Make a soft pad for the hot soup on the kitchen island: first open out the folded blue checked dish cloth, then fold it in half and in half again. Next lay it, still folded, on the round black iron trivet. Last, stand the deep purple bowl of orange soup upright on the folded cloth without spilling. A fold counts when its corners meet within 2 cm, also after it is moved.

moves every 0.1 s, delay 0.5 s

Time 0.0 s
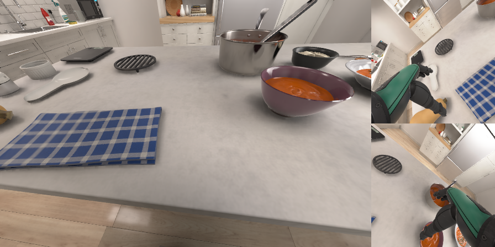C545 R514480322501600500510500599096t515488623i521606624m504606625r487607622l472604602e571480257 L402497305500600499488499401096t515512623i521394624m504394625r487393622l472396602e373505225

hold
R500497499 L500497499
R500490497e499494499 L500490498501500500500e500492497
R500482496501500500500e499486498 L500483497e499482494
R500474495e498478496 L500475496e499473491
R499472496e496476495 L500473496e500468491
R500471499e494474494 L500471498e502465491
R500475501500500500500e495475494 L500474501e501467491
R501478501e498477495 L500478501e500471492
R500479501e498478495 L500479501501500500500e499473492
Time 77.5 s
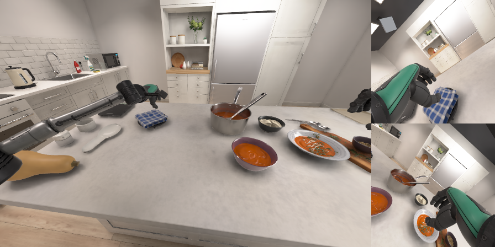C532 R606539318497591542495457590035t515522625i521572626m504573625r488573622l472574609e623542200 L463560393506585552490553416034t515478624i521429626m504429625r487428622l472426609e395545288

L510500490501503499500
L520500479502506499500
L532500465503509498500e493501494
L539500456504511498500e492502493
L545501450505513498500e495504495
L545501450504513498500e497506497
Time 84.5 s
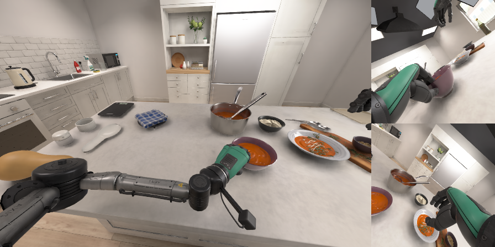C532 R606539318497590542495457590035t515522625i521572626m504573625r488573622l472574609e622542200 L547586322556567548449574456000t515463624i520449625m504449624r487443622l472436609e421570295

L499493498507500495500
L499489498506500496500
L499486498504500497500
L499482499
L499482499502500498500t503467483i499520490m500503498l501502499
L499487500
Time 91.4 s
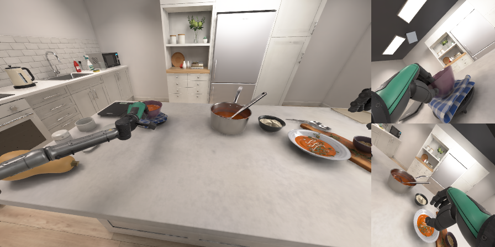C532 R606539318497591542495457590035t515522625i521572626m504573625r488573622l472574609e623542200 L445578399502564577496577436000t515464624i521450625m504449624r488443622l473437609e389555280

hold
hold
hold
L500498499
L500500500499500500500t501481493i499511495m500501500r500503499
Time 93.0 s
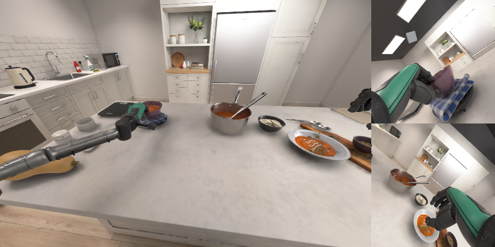C532 R606539318497590542495457590035t515522625i521572626m504573625r488573622l472574609e622542200 L445579399502564577496577436011t515469624i521443625m504443624r487438622l472432609e389555280

Lm500499500l500504500
Ll500503500
hold
hold
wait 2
L500495497
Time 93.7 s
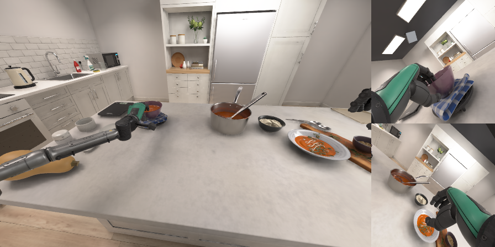C532 R606539318497590542495457590035t515522625i521572626m504573625r488573622l472574609e622542200 L445579399502564577496577436034t515478625i521429625m504429625r487428622l473426609e389555280

L500488491
L500477483
L499466475
L499458471
L500455469
L500455470e485481482
L500455471e487481483
L500459474
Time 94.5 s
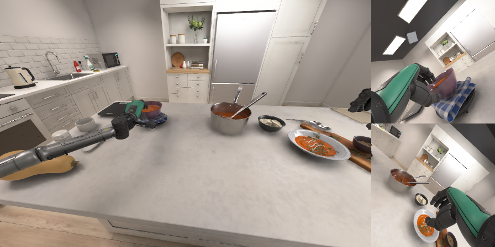C532 R606539318497591542495457590035t515522625i521572626m504573625r488573622l472574609e622542200 L444571393502564577496577436034t515478625i521429625m504429625r487428622l473426609e385552277

L500468478
L500479486
L499490494
hold
hold
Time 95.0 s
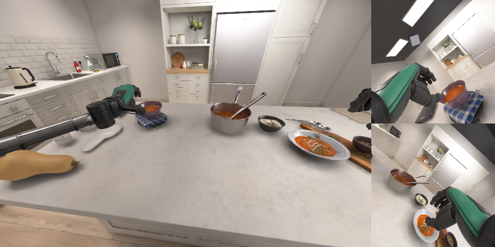C532 R606539318497590543495457590035t515522625i521572626m504573625r488573622l472574609e622542200 L444549378502564577496577436034t515478625i521429625m504428625r487428622l473426609e378543268

L500500500
hold
hold
L500500501
L500501501
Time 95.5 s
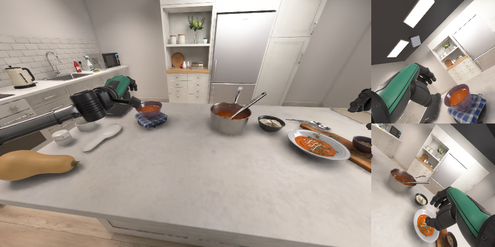C532 R606539318497590543495457590035t515522625i521572626m504573625r488573622l472574609e622542200 L444543375502564577495577436034t515478625i521429625m504428625r487428622l473426609e377542266

hold
hold
hold
hold
hold
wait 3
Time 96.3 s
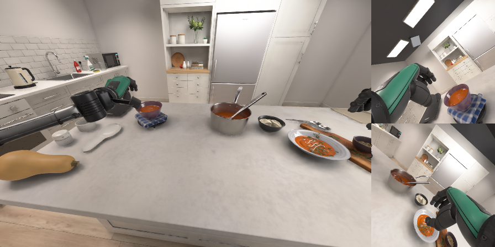C532 R606539318497590543495457590035t515522625i521572626m504573625r488573622l472574609e622542200 L444544375502564577496577436034t515478625i521429625m504428625r487428622l473426609e377542266

hold
hold
hold
hold
hold
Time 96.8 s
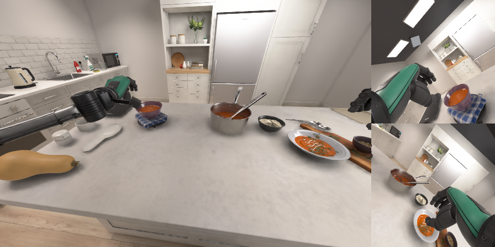C532 R606539318497590542495457590035t515522625i521572626m504573625r488573622l472574609e622542200 L444544375502564577496577436034t515478625i521429625m504428625r487428622l473426609e377542266

done
